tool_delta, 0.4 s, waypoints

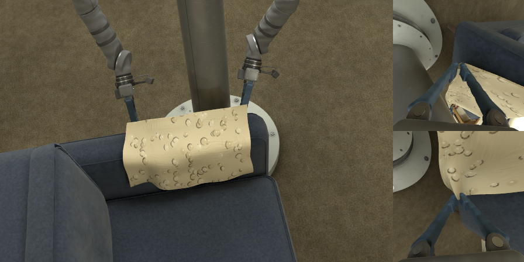R -377 1704 1330, 16 72 -68, 9 -69 -71, 3. L 17 1706 1377, -26 70 -67, 9 -67 -74, 2. Camera 2091, -7 79 60, 100 9 0

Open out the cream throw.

R500500501500500500497 L500500500500500500498
